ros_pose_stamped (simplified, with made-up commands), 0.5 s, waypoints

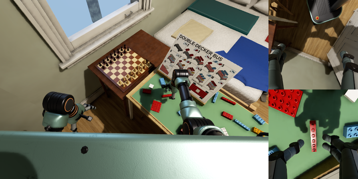R 502 -245 62, 0 0 -100, 99 15 0, 43, tips 0 -31 146, 12 30 147, -12 30 147. L 258 257 241, 0 0 -100, -93 36 0, 126, tips 0 75 145, 12 -74 147, -12 -74 147. Base. Camera 116 2 862, 46 1 -89, 2 -100 0
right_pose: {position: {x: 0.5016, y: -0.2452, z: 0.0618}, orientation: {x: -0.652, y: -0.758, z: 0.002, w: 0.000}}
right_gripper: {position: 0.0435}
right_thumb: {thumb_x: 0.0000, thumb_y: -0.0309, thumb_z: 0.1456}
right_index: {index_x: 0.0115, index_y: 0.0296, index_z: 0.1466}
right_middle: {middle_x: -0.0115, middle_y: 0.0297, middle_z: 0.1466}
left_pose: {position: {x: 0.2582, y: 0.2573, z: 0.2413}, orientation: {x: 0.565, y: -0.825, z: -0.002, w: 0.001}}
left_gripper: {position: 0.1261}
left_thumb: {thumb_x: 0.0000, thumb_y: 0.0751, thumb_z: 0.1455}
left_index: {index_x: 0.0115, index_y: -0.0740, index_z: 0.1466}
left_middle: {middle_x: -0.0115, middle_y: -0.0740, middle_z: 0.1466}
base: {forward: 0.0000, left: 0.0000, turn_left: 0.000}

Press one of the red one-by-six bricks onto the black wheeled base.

right_pose: {position: {x: 0.5025, y: -0.2450, z: 0.0375}, orientation: {x: -0.652, y: -0.758, z: 0.001, w: 0.000}}
right_gripper: {position: 0.0293}
right_thumb: {thumb_x: 0.0000, thumb_y: -0.0196, thumb_z: 0.1431}
right_index: {index_x: 0.0115, index_y: 0.0211, index_z: 0.1455}
right_middle: {middle_x: -0.0115, middle_y: 0.0217, middle_z: 0.1455}
left_pose: {position: {x: 0.2580, y: 0.2572, z: 0.2413}, orientation: {x: 0.565, y: -0.825, z: -0.002, w: 0.001}}
base: {forward: 0.0001, left: 0.0000, turn_left: 0.000}
